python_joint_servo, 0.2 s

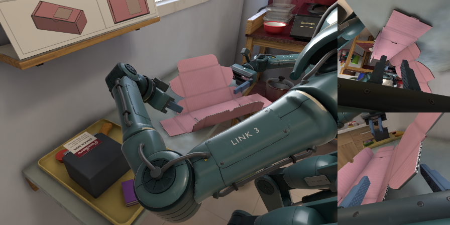R joints 15 52 -38 103 -48 43 -89, 422 -119 48, 23 96 -18, 97 -24 0, 104. L joints 48 53 -47 95 112 -83 108, 435 180 96, -18 -72 -67, 97 -24 0, 30. Torso joints 327. Base. Camera 68 621 475, 54 -61 -58, -76 -65 -2
right.servo_j([0.261, 0.912, -0.655, 1.800, -0.831, 0.746, -1.555])
right.gripper.move(0.104)
left.servo_j([0.830, 0.921, -0.815, 1.654, 1.959, -1.455, 1.879])
left.gripper.move(0.030)
torso.move(0.327)
base.move(0.000, 0.000, 0.000)

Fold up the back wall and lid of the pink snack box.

right.servo_j([0.291, 0.895, -0.657, 1.758, -0.830, 0.772, -1.551])
right.gripper.move(0.110)
left.gripper.move(0.040)
